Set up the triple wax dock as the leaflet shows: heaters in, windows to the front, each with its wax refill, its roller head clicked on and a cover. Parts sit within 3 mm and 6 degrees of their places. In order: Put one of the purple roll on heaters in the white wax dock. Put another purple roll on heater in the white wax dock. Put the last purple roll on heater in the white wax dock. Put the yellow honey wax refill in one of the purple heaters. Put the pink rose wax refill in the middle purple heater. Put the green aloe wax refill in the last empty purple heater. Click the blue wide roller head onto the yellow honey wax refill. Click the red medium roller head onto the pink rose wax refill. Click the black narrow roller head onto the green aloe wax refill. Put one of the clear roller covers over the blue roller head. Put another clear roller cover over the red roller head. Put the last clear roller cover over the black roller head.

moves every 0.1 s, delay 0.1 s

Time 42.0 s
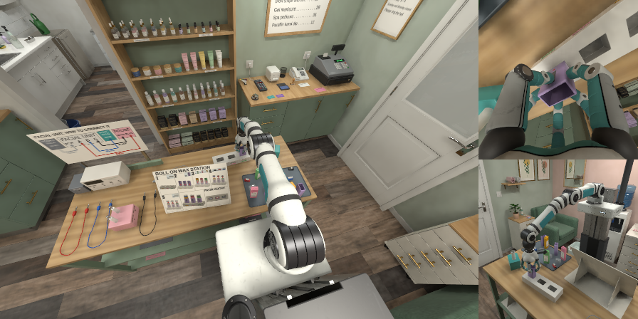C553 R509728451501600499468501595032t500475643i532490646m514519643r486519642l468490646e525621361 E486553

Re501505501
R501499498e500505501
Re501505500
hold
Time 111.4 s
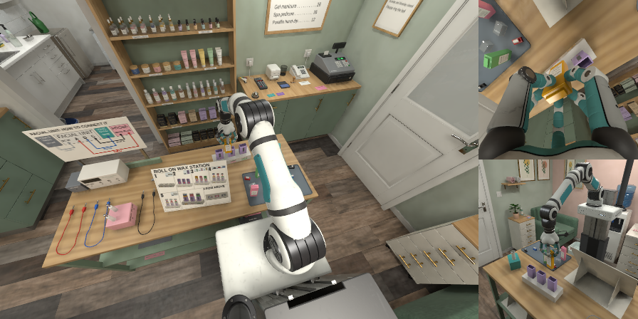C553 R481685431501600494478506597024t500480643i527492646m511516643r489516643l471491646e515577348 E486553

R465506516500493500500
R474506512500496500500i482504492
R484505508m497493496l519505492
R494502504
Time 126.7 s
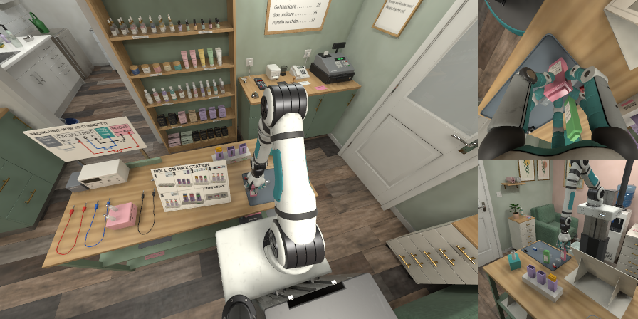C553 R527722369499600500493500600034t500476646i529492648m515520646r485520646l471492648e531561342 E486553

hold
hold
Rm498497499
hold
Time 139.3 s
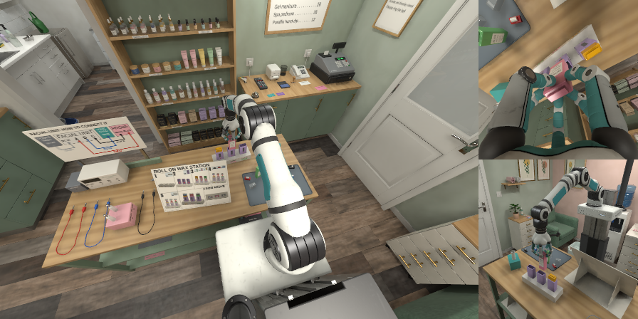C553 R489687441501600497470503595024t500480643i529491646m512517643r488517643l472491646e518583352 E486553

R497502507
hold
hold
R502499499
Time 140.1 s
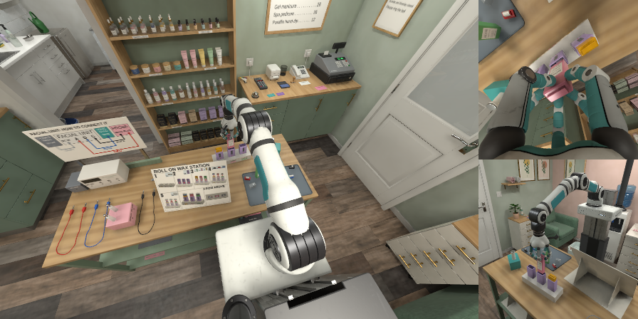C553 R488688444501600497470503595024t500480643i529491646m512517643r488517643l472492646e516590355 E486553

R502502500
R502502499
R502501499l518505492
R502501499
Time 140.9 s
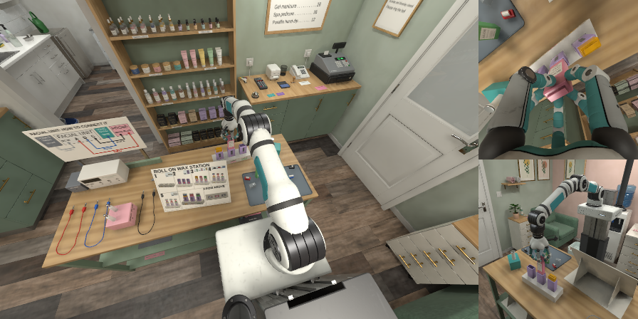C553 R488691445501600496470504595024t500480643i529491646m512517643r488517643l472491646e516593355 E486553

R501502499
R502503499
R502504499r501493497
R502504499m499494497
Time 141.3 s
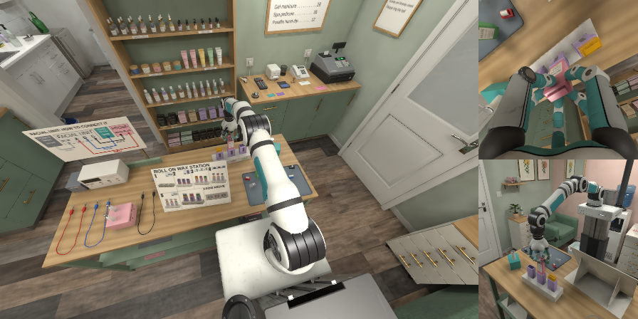C553 R488693445501600496470504595024t500480643i529491646m512517643r488517643l472491646e516594356 E486553

R501504499
R501504499
R501504498
R501505499i481505491
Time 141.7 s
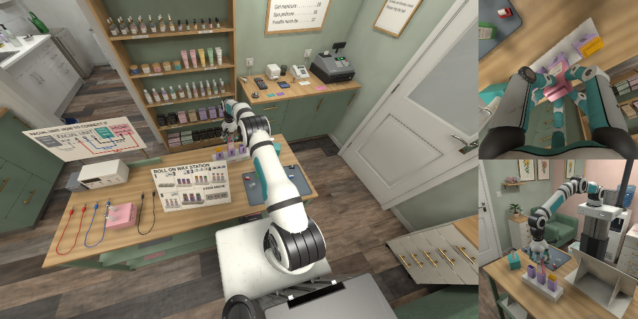C553 R488695445501600496471504595024t500480643i529491646m512516643r488516643l472491646e516596356 E486553

R502505499
R502504499
R501503499
R501503499
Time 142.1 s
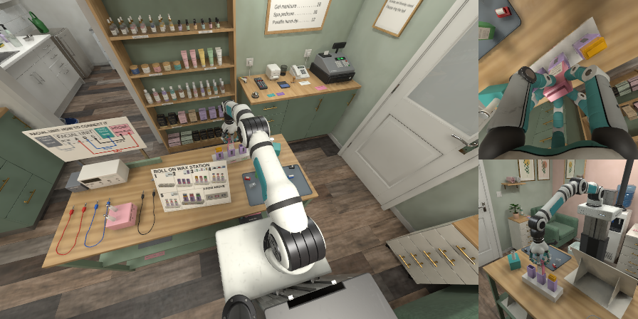C553 R488698445501600496470504595024t500480643i529491646m512516643r488516643l472491647e516598356 E486553

R501504499
R501504499
R502505498
R502505498
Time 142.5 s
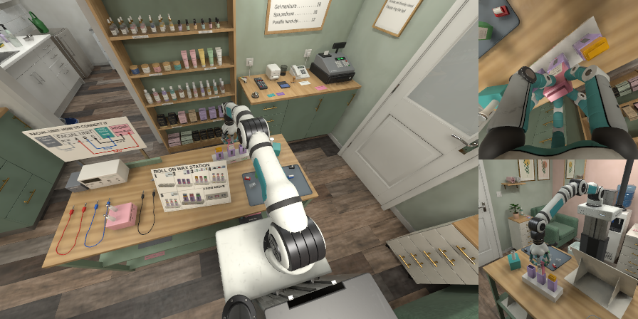C553 R488700445501600496471504595024t500480643i529491646m512516643r488516643l472491647e516599357 E486553

R502504499
R501503499
R502504499
R502504499
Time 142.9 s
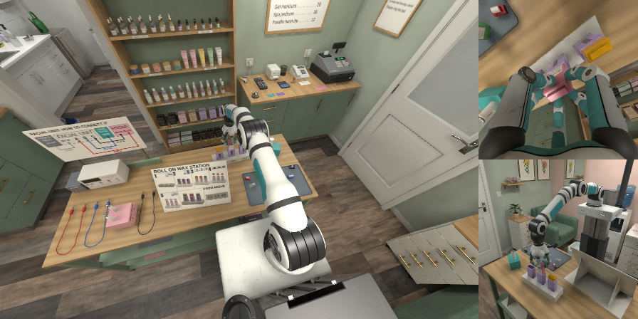C553 R488703445501600496471504595024t500480643i529491646m512516643r488516643l472491647e516601357 E486553

R502504499
R501505499
R501505498
R501504499
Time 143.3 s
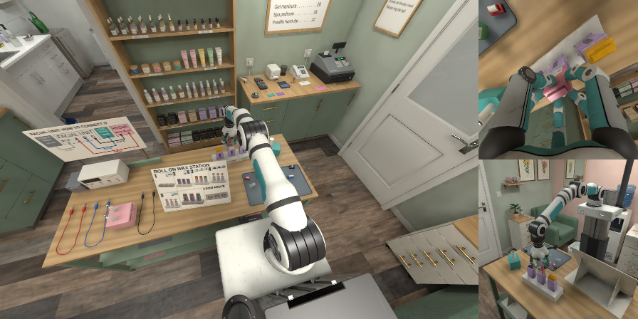C553 R488705445501600496471504595024t500480643i529491646m512516643r488516643l472491647e516603357 E486553

R501504499
R502504499
R502504499
R501504499l518506491
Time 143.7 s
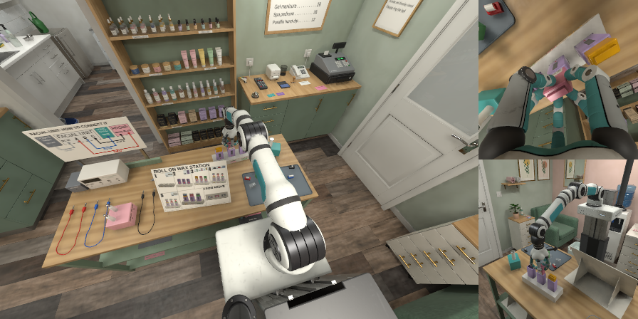C553 R488708445501600496470504595024t500480643i529491646m512516643r488516643l472491647e516604358 E486553

R501504499
R501504499
R502504499
R502504499
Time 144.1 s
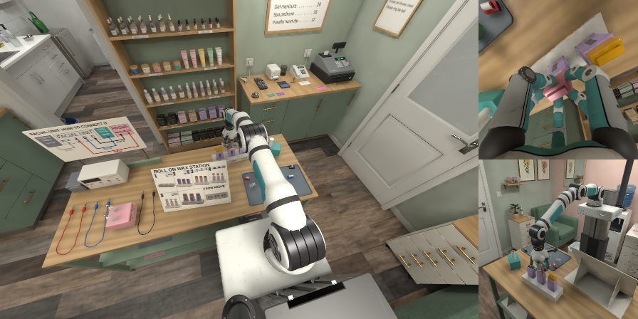C553 R488710445501600496471504595024t500480643i528491646m512516643r488516643l472491646e515606358 E486553

R502504499
R502504499
R502504499m500494498
R501503499
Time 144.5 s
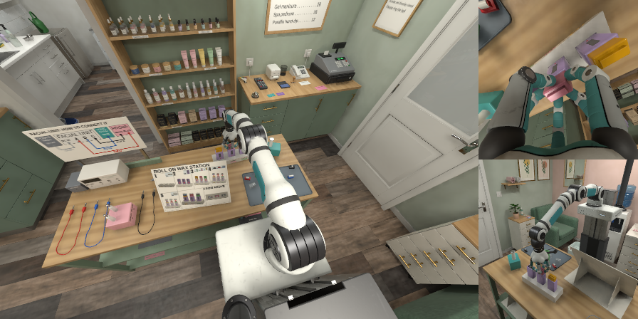C553 R488713445501600496471504595024t500480643i529491646m512516643r488516643l472491646e515608358 E486553

R501502499
R501502498
R501502498
R501502498
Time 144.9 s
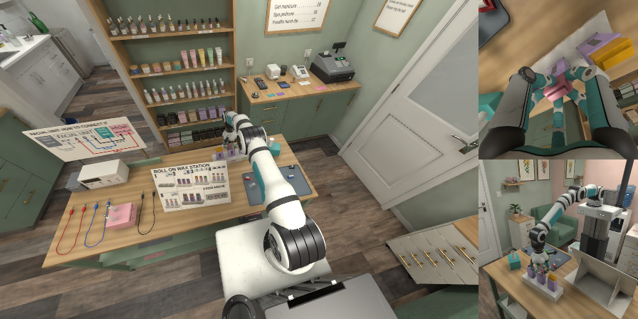C553 R488714445501600496471504595024t500480643i529491646m512516643r488516643l472491646e515610358 E486553

R501501498
R501501498
R502501499m499495498
hold
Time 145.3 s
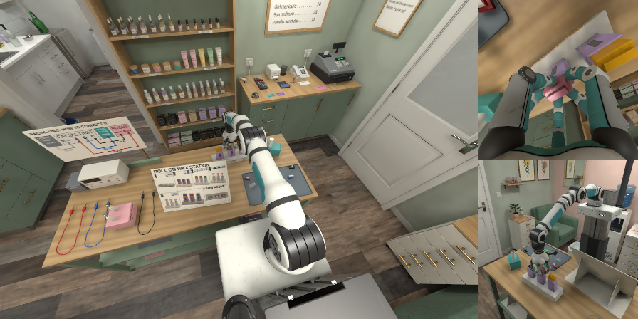C553 R488715445501600496471504595024t500480643i529491646m512516643r488516643l472492646e515610359 E486553

R501499499
Rr501494498
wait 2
Rl518505492
hold
Ri484505493r501495498l515504493
R502499498t500501499i493502497m500498499r500498499l507502497
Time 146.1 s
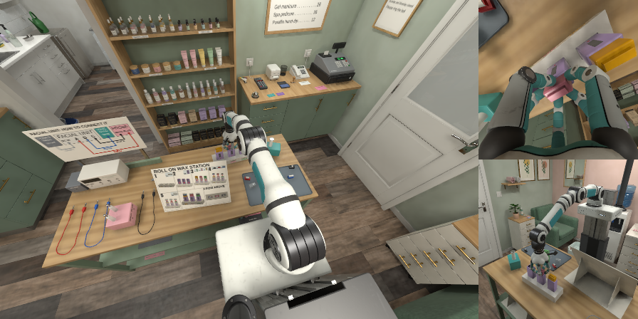C553 R488715445501600496471504595024t500480643i529491646m512516643r488516643l472491646e515611359 E486553

Rt500499500i500500501m500501500r500501500l500501500
Ri501500500l499500500
Rt500499500m501501500r499501500
Rt500499500i501500499
Rt500497500i502499499m502502500r498502500l498499499
Rt500492501i506498499m506507501r494507501l494498499
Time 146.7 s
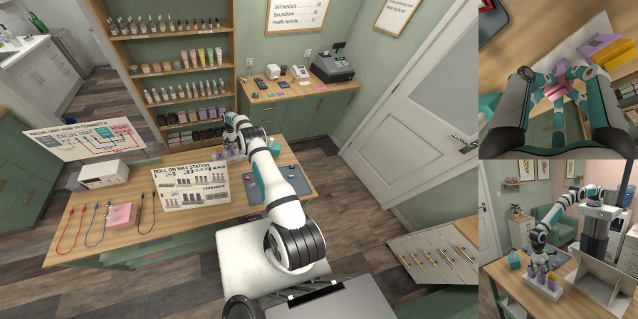C553 R488715445501600496471504595027t500479643i531491647m512518643r488518643l470491647e515610358 E486553

Rt500488502i507497500m507509502r492509502l492497500
Rt500489503i505498501m507509503r493509503l495498501
Rt500492502i501499500m505506502r495506502l499499500
Ri499500500m503504501r497504501l501500500
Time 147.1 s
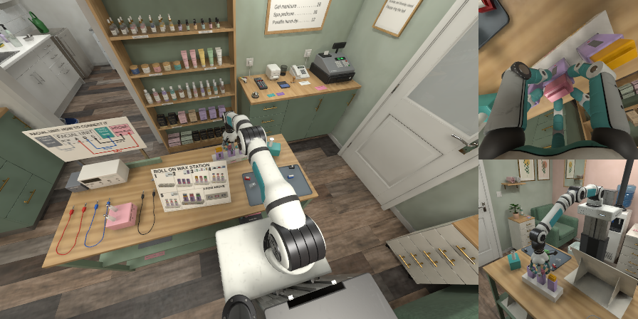C553 R488715445501600496471504595048t500468645i537488646m518526645r481526645l464489646e515610358 E486553

Rt500498501m502502501l501500500
R501496499
R501492499
R501487498t500499500
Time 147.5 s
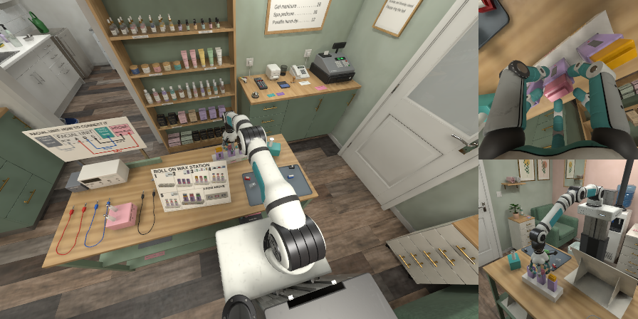C553 R488715445501600496471504595057t500464646i536488646m522529647r478530646l465489646e515610358 E486553

R501482498
R501479499
R502481499
R502485499
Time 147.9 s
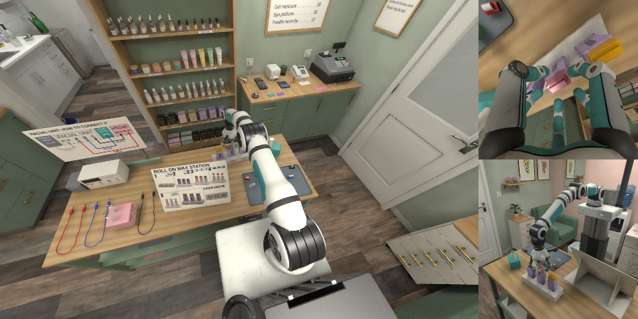C553 R488708445501600496471504595058t500463646i536488646m522530647r478530646l465489646e515604358 E486553

R501489499
R501493499
hold
hold
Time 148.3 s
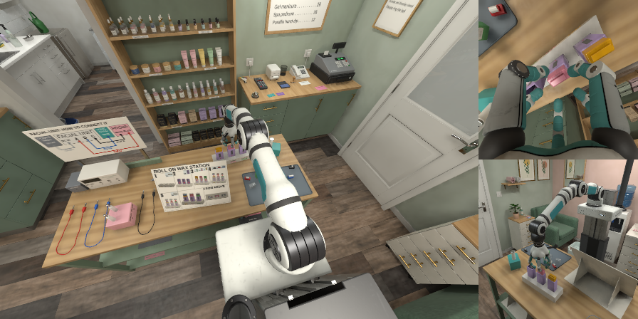C553 R488704445501600496471504595058t500463646i536488646m522530647r478530646l465489646e516601357 E486553

R507498494
R514497488501498500500m500501500
R522494481502496500500
R528494475502495501500
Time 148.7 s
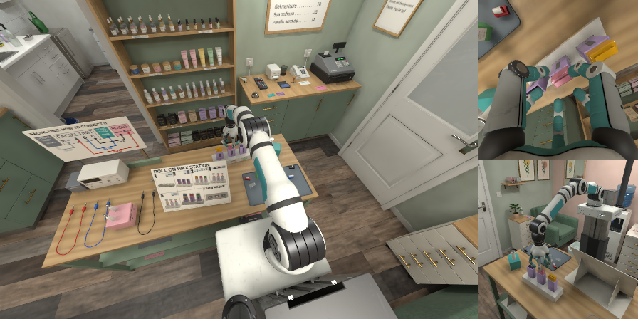C553 R491703442501600496469504595058t500463646i536488646m522530647r478530646l465489646e517596356 E486553

R532495472502493501500
R535496470502492500500t500499500i501500500m501501500r499501500l499500500
R536498470501492500500
R536501471500492500500
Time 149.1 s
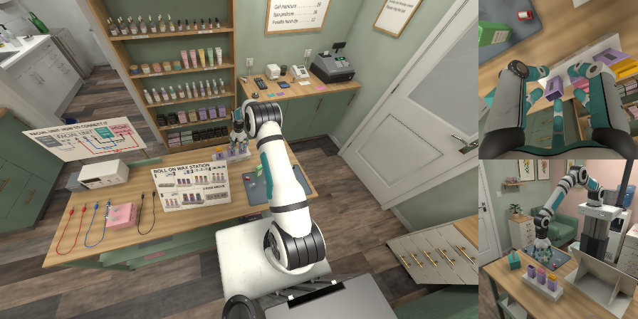C553 R503702431500600500460500592059t500463646i536488646m522531647r478530646l465489646e523579351 E486553

R536503472500492500500
R536504472500492500500t500499500r500501500l499499500
R536505472499493500500
R536505473499493500500
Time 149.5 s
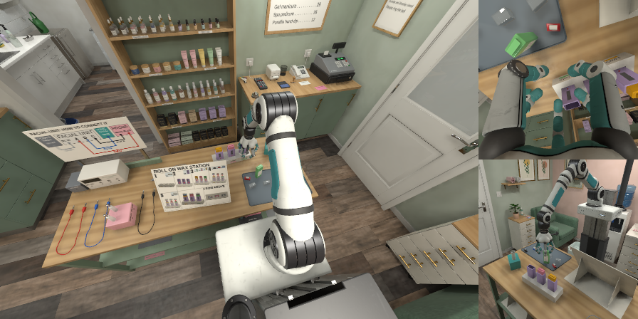C553 R519703419500600501449499586061t500462646i537488646m523531647r477531646l464489647e530569347 E486553

R535506474500494500500
R532507476500495499500
R525506481500496499500
R516504487
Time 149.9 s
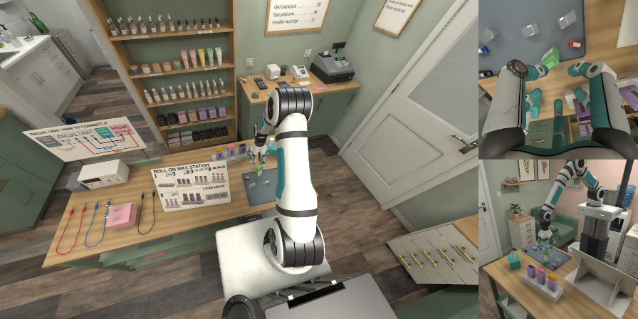C553 R533706409500600500442499581062t500461646i537488646m523531647r478531646l463488647e537564344 E486553

R508502493
hold
hold
R500499499
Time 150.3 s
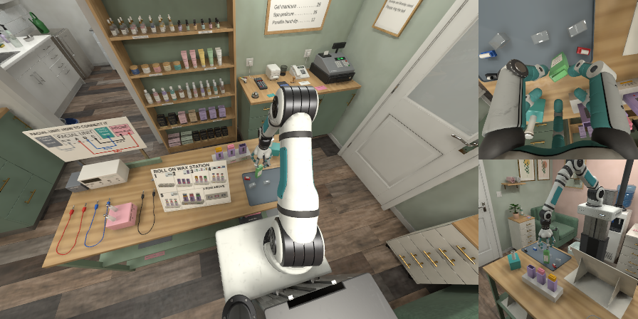C553 R537708405500600500440500580062t500461646i537488646m523531647r478531646l463488647e539563344 E486553

hold
hold
hold
R500499499
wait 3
R500502499
R499505498
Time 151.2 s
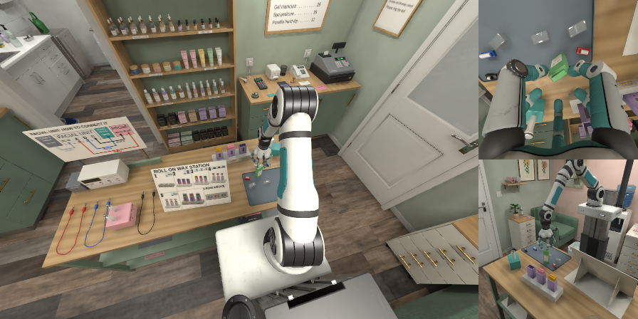C553 R537708405500600500440500580062t500461646i537488646m523531647r478531646l463488647e539563344 E486553

R498510498
R498514498
R499516499500499500500
R499517500
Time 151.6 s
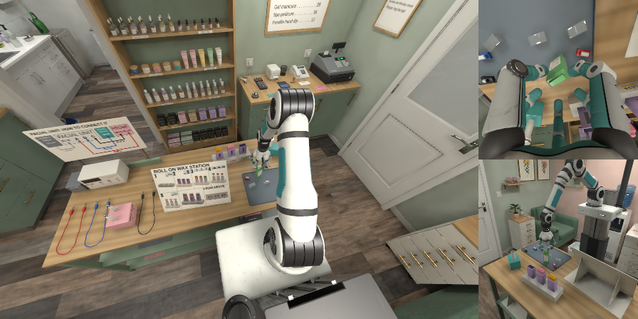C553 R536713405500600500440500580062t500461646i537488646m523531647r478531646l463488647e538566346 E486553

R500517499500500501500
R501516498
R502512498500500500500
R501508499
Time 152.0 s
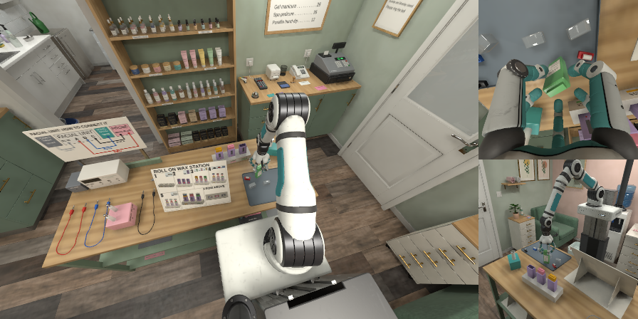C553 R536720405499600500440500580062t500461646i537488646m523531647r478531646l463488647e538571349 E486553

hold
R500500499
Rt500501500i499500500m499498500r500499500l502501500
Rt500505500i496501500m497495500r502496500l505502500
Rt500508500i492502500m495492500r504493500l508503500
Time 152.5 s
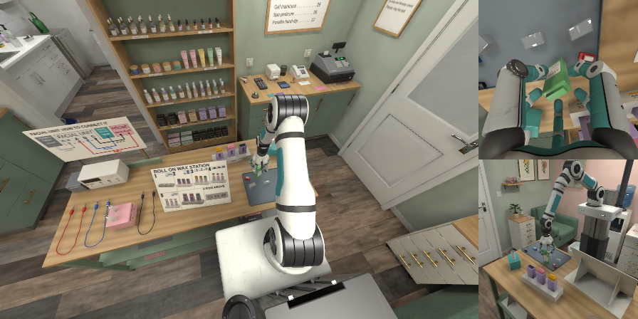C553 R536722405500600500440500580062t500461646i537488646m523531647r478531646l463488647e538573350 E486553

Rt500511500i490503500m493491500r506491500l510503500
Rt500511500i489503500m493490500r507491500l511504500
Rt500511500i489504500m493490500r507491500l512504500
Rt500505500i501500499m496495499r506492500l500500499
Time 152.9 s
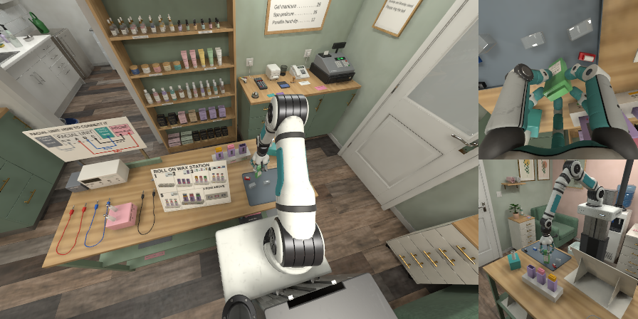C553 R536722405500600500440500580041t500472647i529491647m516522647r483523646l470491647e538573350 E486553

Rt500505500i502499499m497496499r503496500
Rt500501500i494501498r501499500l508501497
Rt500504498i488503497m495494497r503497497l514504496
Rt500506497i484505495m493491495r505493495l518506495
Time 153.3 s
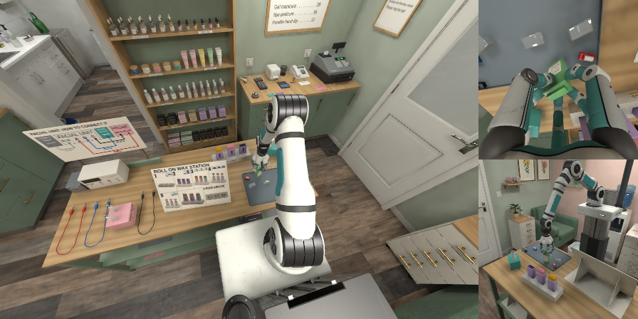C553 R536722405500600500440500580027t500479647i530491647m513517647r487517647l470490647e538573350 E486553

Rt500506496i484505494m493490494r505492495l518505493
Rt500503499i488503496m496493497r502496498l514503495
hold
Rr501497499
Ri488504495l515503494
Rt500503498
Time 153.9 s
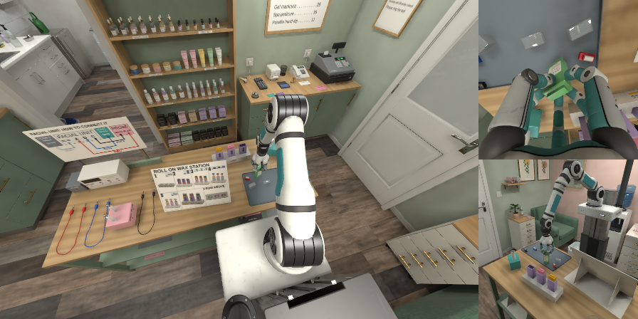C553 R536722405500600500440500580024t500480646i528491648m511516647r489517646l471491648e538573350 E486553

Rt500504497i486504494m496492495r502495497l517504493
Ri484504494m495491495r502494497l518504493
R501498499t500505498
R501492499i484504493l518504492
R501483500
